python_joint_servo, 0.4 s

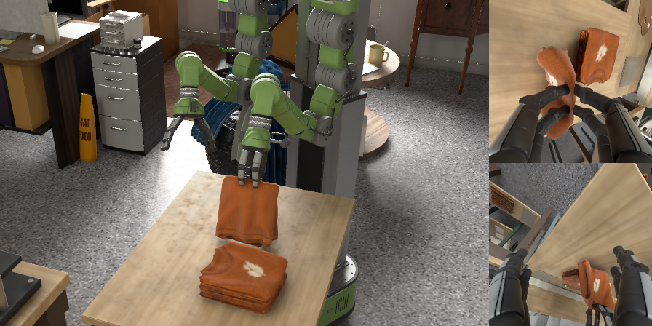R joints -18 -10 30 110 154 127 -5, 466 10 160, 32 44 -84, -93 29 -21, 126, tips 18 -74 147, 18 74 147, -18 74 147, -18 -74 147. L joints 9 -16 33 119 42 -140 -106, 456 308 180, 40 27 -87, 70 52 49, 0, tips 19 8 145, 18 -8 144, -18 -7 145, -18 9 145. Torso joints 709. Base. Camera 1271 1375 1024, -52 -69 -50, -80 59 1
right.servo_j([-0.308, -0.177, 0.520, 1.923, 2.693, 2.210, -0.082])
right.gripper.move(0.126)
right.move_thumb(0.018, -0.074, 0.147)
right.move_index(0.018, 0.074, 0.147)
right.move_middle(-0.018, 0.074, 0.147)
right.move_ring(-0.018, -0.074, 0.147)
left.servo_j([0.151, -0.276, 0.583, 2.073, 0.724, -2.450, -1.842])
left.gripper.move(0.000)
left.move_thumb(0.019, 0.008, 0.145)
left.move_index(0.018, -0.008, 0.144)
left.move_middle(-0.018, -0.007, 0.145)
left.move_ring(-0.018, 0.009, 0.145)
torso.move(0.709)
base.move(0.000, 0.000, 0.000)

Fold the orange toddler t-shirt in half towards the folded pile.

right.servo_j([-0.308, -0.140, 0.439, 1.968, 2.692, 2.212, -0.083])
left.servo_j([0.223, -0.197, 0.871, 1.748, 0.964, -2.687, -1.584])
left.move_thumb(0.018, -0.015, 0.131)
left.move_index(0.018, 0.023, 0.124)
left.move_middle(-0.018, 0.027, 0.123)
left.move_ring(-0.018, -0.026, 0.123)
torso.move(0.714)
base.move(0.000, 0.000, -0.001)
